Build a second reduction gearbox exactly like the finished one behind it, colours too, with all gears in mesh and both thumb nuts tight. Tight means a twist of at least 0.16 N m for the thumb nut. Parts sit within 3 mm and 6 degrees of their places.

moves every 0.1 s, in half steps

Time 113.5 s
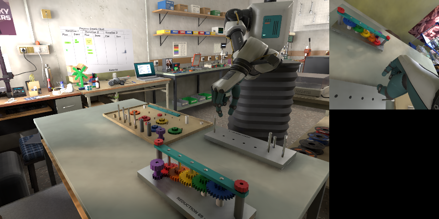C518 R549559410500600499408500461013t515527624i515567625m507543574r490541566l478539559e596532493

R457498544500506500500
R448498552500508500500
R444498558500508500500
R443498562500508500500
R440496564500508500500
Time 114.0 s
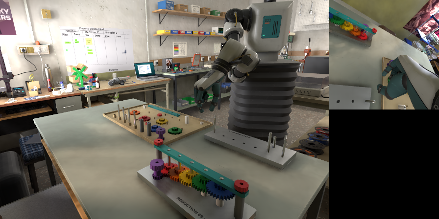C518 R535559423500600499405500468013t515527624i515567625m507543574r490541566l478539559e587538501

R434496566501508502500
R433496564501508502500
R436498565500508500500
R439496562500508500500
R439494562502508499500
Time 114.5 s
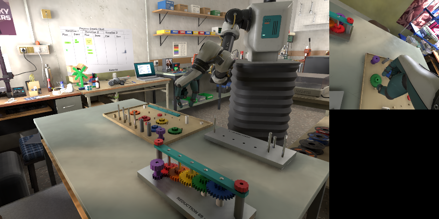C518 R518559440500600499403500474013t515527624i515567625m507543574r490541566l478539559e572542514

R439494562500510500500
R439496566500510500500
R439498566501508502500
R440496564501508502500
R439496562500508500500
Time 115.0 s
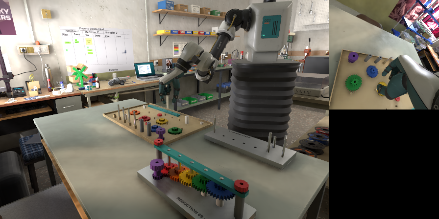C518 R502559456500600499402500482013t515527624i515567625m507543574r490541566l478539559e555541530

R437496563500508500500
R439496562500508500500
R439500562502508499500
R441508561500508500500
R442518559500506500500
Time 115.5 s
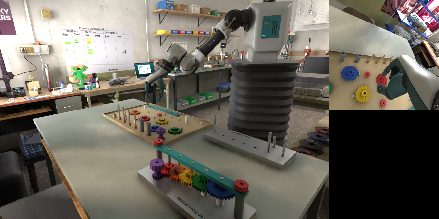C518 R485561472500600499401500489013t515527624i515567625m507543574r490541566l478539559e538530548

R447530554500504500500
R450538547
R461538536
R471532525
R482522514
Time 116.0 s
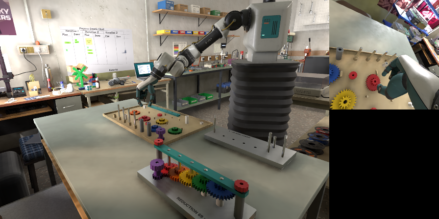C518 R475570481501600500401500490013t515527624i515567625m507543574r490541566l478539559e531522560

R490512506
R496506502
hold
hold
R503496501
hold
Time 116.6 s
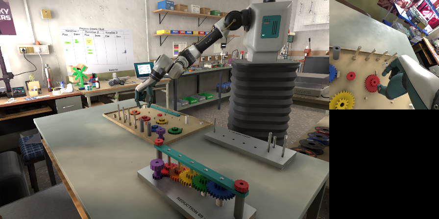C518 R473572482500600500401500490013t515527624i515567625m507543574r490541566l478539559e532523560

hold
Rt500499501i500502501m500500501
Rt500491502i500511502m499501511
Rt500477502i501524502m498512533
Rt500467499i504531499m498539546
Rt500470497i507526497m498559537
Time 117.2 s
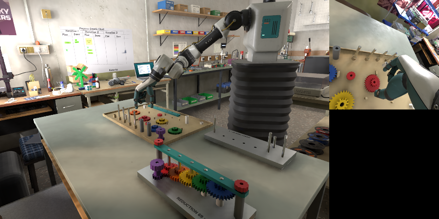C518 R473572482500600500401500490051t515506626i517590627m505555608r490541566l478539559e532523560

Ri507516497m502545518
Rm502525502
Rm502511499
Rm501507500
hold
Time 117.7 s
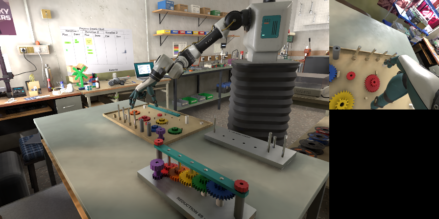C518 R473572482500600500401500490096t515488623i523606624m506606625r490541566l478539559e532523560

hold
R502500499t500504501i500498501m500497500
R502506499t500516501i500488501m500488500
R501516497
R501522497t500512500i500488500m500488500
R500526496t500512500i500490500m500488500
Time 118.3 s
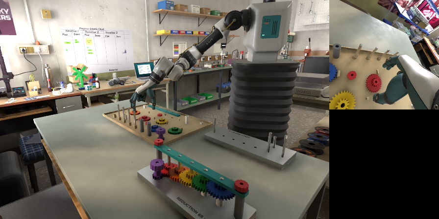C518 R473575482500600500400500490075t515504624i523593625m507594625r490541566l478539559e534525558

R500526496t500515500i500488500m500488500
R501526497t500514500i500489500m500488500
R503524501t500504500i500489500m500488500
R501518502t500502500i500495500m500495500
R502512504t500502500i500495500m500495500
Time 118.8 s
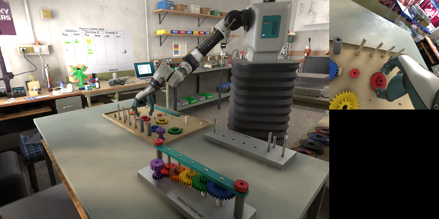C518 R473582481500600500401500490044t515517624i523577626m507576625r490541566l478539559e537530556

R501504502i500497500m500497500
Rt500501500
Rt501507499i500495499m500495499r500500498l501500499
Rt500501500i500499500m500499500r500499500l500499500
hold
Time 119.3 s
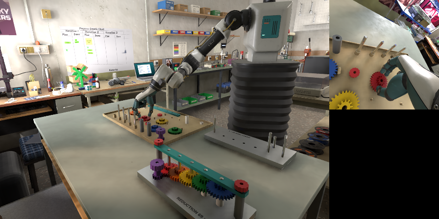C518 R473583482500600500401500490036t515522624i523573625m507572625r490540566l478539559e538530555

Rt500501500i500499500m500499500r500500501l500500501
R504500500t500506499i500496499m500496499r500501498l500501499
Rt500502500i500499500m500499500r500501500l501500500
R504502500t500499500r500500501
R504502498l500500501
R504502498
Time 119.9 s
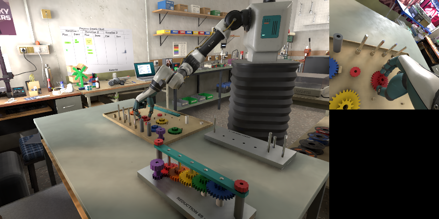C518 R473584481500600500401500490033t515523624i523571625m507571625r490540566l479539559e538531555

R502502499
R502502499
R503496501
R503496501
hold
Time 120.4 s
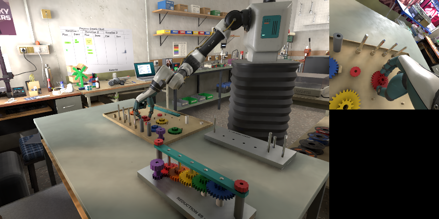C518 R473585482500600500401500490033t515523624i523571625m507571625r490540566l479539560e539531555

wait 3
Rt500503500i500496500m500497500
Rt500504500i500495500m500495500
Ri500495500m500495500
Rt500503500i500495500m500495500
Rt500503500i500495500m500495500
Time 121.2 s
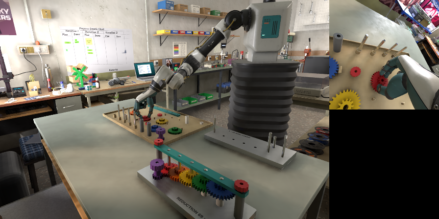C518 R473585481500600500401500490023t515527624i523565626m507565625r490540566l479539560e539531555

Rt500503500i500495500m500495500
Rt500498500i500495500m500500499
Rt500502499i500499499m500498499
Rt501510498i500497499m500496498r500500498l500500498
Rt502518496i499495498m499492498r500500497
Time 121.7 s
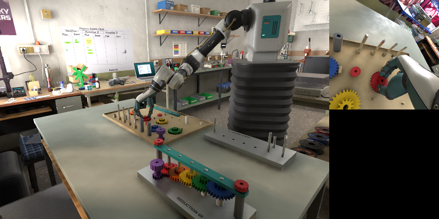C518 R473585481500600500401500490020t515527624i524562625m507563625r490540565l478539559e539531555

Rt501516496i499494498l501500497
Ri499492497r500500497
Rt501514496i499491497m500493497r500500497l501501498
Rl500500498
Rt501512497i498492498m500494498r500500497l500500498
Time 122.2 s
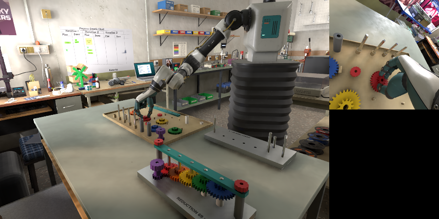C518 R473585481500600500401500490018t515529624i524562625m506562625r491540561l479540555e539531555

Rt501511497i498493498m500495498l500500498
Rr499500497l500501498
Rl500501498
R502498499
Rr500501498l500501498
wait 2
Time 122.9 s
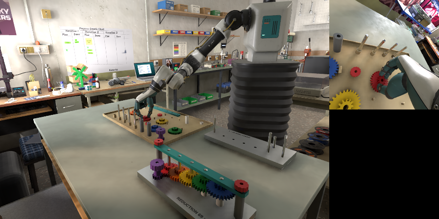C518 R473585481500600500401500490018t515528624i524562625m506562625r490541557l478541551e539531555

R502494499r500502499
R502488499
R501476497
R501466497
R507454495
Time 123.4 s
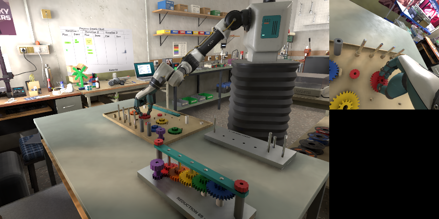C518 R473580481500600500401500490018t515528624i524562625m506562625r490543556l478542551e537529556

R514446492
R525442483500498500500
R534442473500496500500
R540444466500490500500
R542446465500484500500
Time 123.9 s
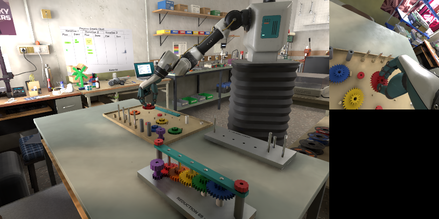C518 R480567475500600500401500485018t515528624i524562625m506562625r490543556l478542551e534526555

R544452465502480499500
R547456461500480500500
R553466456500480500500
R556476453500482500500
R559486450500480500500
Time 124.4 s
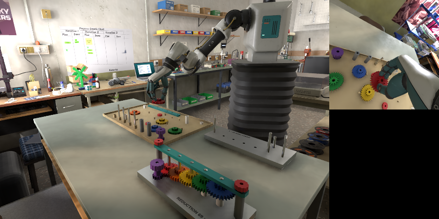C518 R493558464500600500405500468018t515528624i524562625m506562625r490543556l478542551e538531549

R559492450500480500500
R560496451500480500500
R562498451500482500500
R561498453500482500500
R561498453500480500500
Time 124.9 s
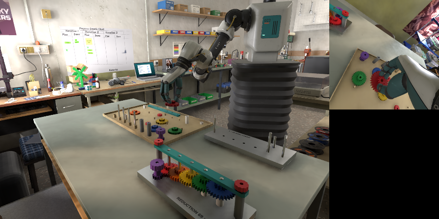C518 R508558452500600500412500453018t515528624i524562625m506562625r490543556l478542551e552540535

R558498452500480500500
R557498450500480500500
R556496453499482498500
R556496453500480500500
R556496453498480501500
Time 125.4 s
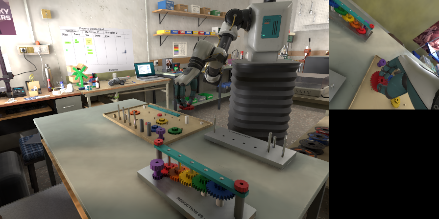C518 R522558439500600500422500438018t515529624i524562625m506562625r490543556l478542551e565544523

R560496451498480501500
R562494451500482500500
R561492453500482500500
R559494454500480500500
R557496455498480501500
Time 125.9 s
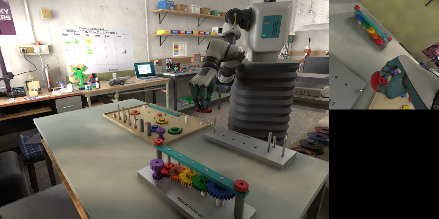C518 R537558426500600500433500425018t515529624i524562625m506562625r490543556l478542551e578543513

R557494455497480499500
R557494455499482498500
R558494452500482500500
R560496451500482500500
R560496451500480500500
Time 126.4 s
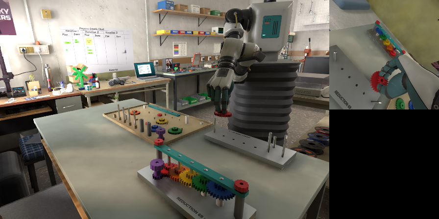C518 R551557414500600500447500415018t515529624i524562625m506561625r490543556l478542551e589540504

R558494452498480501500
R556494453498480501500
R556494453498480501500
R558496452500482500500
R559498454500482500500
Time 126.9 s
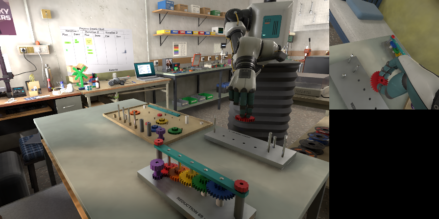C518 R565557401500600500462500407018t515529624i524562625m506561625r490543556l478542551e597534496

R556498453500486500500
R553500455497492499500
R548506459
R545512466
R532518478500500500500
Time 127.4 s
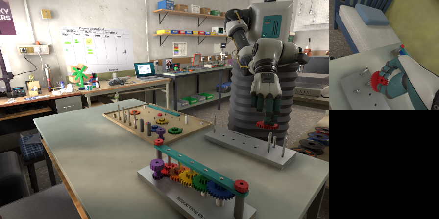C518 R577560390501600500467500406018t515529624i524562625m506561625r490543556l478542551e603527489

R518522491
R507516497
R504508500
R503502503
hold
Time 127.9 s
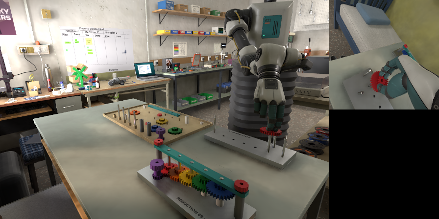C518 R578563389501600500467500406018t515529624i524562625m506561625r490543556l478542551e604527489

Rt500511497
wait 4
R501496502
hold
hold
hold
R503494503502500499500
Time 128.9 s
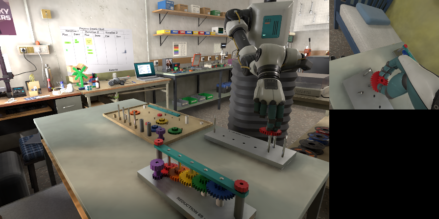C518 R578563389501600500467500406018t514529624i524561625m506561625r490543556l478542551e604527489

R503494503504500498500
R505494502507500497500
R505496502509500496500
R503496503509500496500
R502496506506500498500
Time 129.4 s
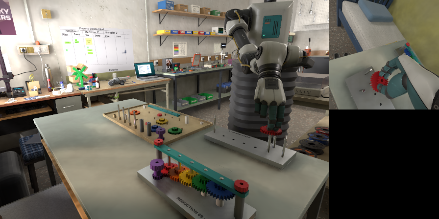C518 R579563390503600506467507406018t514529624i524561625m506561625r490543556l478542551e603524487

hold
R503498503502500499500
hold
R503496501
hold
hold
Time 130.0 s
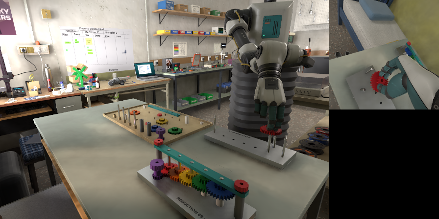C518 R579563390504600508467509406018t514529624i524561625m506561625r490543556l478542551e602524486

R503496501
hold
R504496498
R503498501
R503500501
R502502504
R503502503t502511497
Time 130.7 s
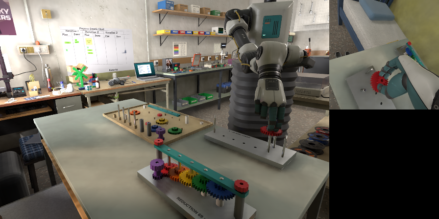C518 R579564390504600508467509406018t514529624i524561625m506561625r490543556l478542551e602524486

R503502503
R503504501
R503506501
R501508502
R501508502
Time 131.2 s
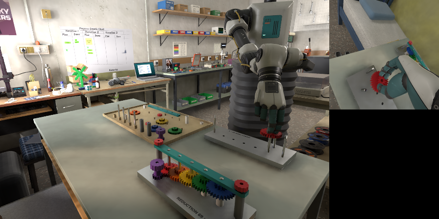C518 R579566390504600508467509406018t515529624i524561625m506561625r490543556l478542551e602524487

R501508502
R503510501
R503510501
R503508501
R503506501
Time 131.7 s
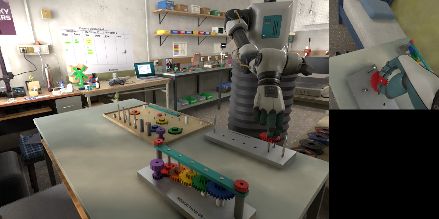C518 R579569390504600508467509406018t515529624i524561625m506561625r490543556l478542551e602525487

R503508501
R503510501
R503508501
R503506501
R503508501
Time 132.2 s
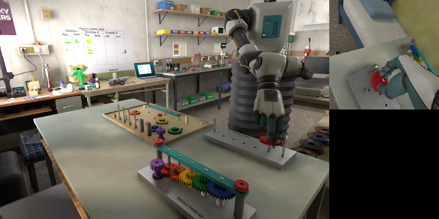C518 R579572390504600508467509406018t515529624i524561625m506561625r490543556l478542551e602525487

R501508502
R501508502
R503508503
R503508503
R503508503
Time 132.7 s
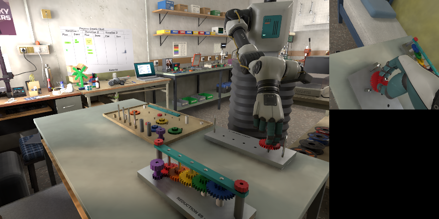C518 R579575390504600508467509406018t515529624i524561625m506561625r490543556l478542551e602525487

R501508502
R501510502
R503510501
R503508501
R503506501
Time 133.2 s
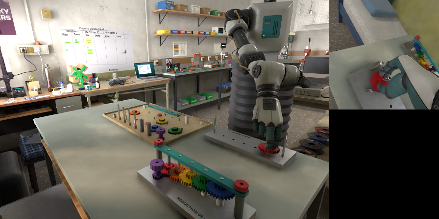C518 R579578390504600508467509406018t515529624i524561625m506561625r490543556l478542551e601525487

R501506502
R503504501
R503502501
R504500500
R503500501
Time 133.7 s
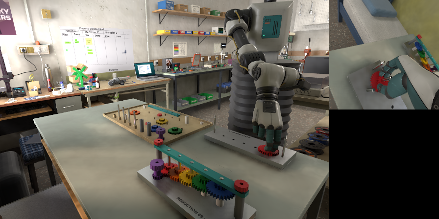C518 R579580390504600508467509406018t515529624i524561625m506561625r490543556l478542551e601525487

R502500504
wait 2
R503498501
hold
Rt501512497
Rt501510498i499494499
Rt500503499i500498499m500499499
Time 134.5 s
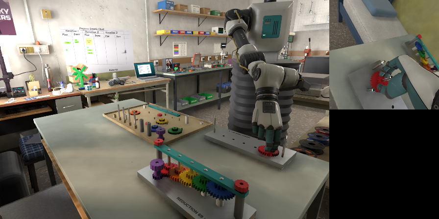C518 R579580390504600508467509406018t515528624i524561625m506561625r490543556l478542551e601525487

Rt500499500i500501500m500501500
Rt500497500i500504500m500503500
Rt500495500i500506500m500505500
Rt500494500i500509500m500509500r500500503l500500503
Rt500497500i500510500m500508500r500499504l500499503
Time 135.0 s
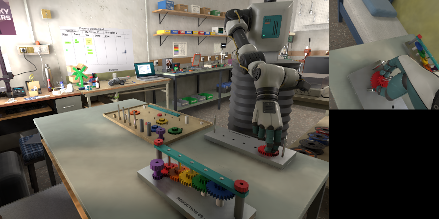C518 R579581390504600508467509406030t515522624i523567625m506569625r490542557l478541552e601525487

Rt501500500i500509501m500504501r500498507l501498506
Ri500507501r500499504l500499503
Rt500501500r500500504l500500503
Rr500500502l500500502
R502494504i501502500m501500500r500500502
R502488504500500500500i501501500r500499502l501499502
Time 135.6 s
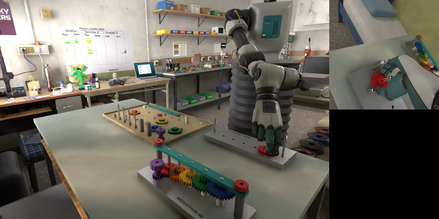C518 R579580390504600508467508406034t515523624i523574625m506571625r490541564l478540558e601525487

R503476501i501499500
R504464500i500497500
R505460502i500496500
R506462504
R502460506
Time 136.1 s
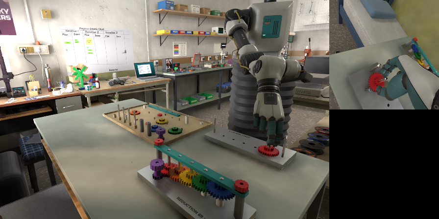C518 R580573390504600507467508406033t515523624i524571625m507571625r490540566l479539559e602526488

R500458504
R499458503
R503462501
R503468501
R503478501
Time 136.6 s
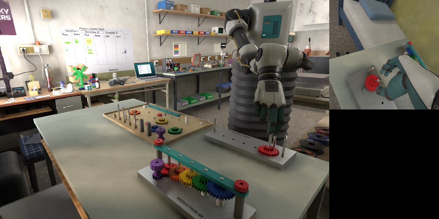C518 R580564390504600507467508406032t515523624i524570625m507571625r490540566l479539559e603525487

R501488502
hold
hold
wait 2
R503492501t500494500i500507500m499506500
R501484502t500489500i500511500m499511500
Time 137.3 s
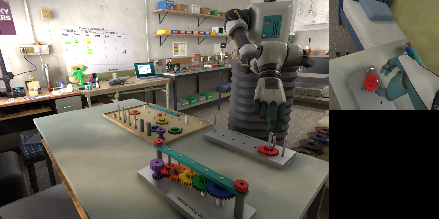C518 R579563390504600507467508406038t515520624i524574625m506574625r490540566l479539559e603524487

R493474503
R481470506500502500500m500505500
R460478514498506501500
R442488522498510501500
R428498530499512503500
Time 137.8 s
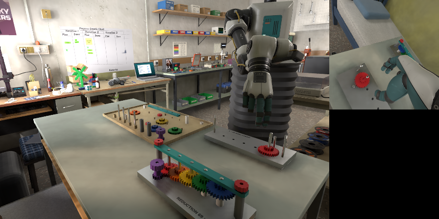C518 R570559393504600506463508408054t515512624i524581625m506581625r490540566l479539559e599526487

R424496531499512503500
R421498535499512503500
R423496534498512501500
R421496535498514501500
R419494534497514503500
